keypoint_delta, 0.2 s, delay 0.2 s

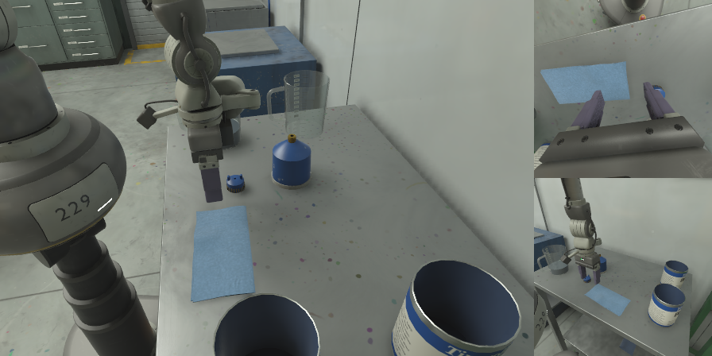R -109 388 491, 1 100 -4, -20 4 98, 70. Camera 465, -2 61 79, 100 3 0

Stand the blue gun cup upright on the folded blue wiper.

R501485495497504513500497505
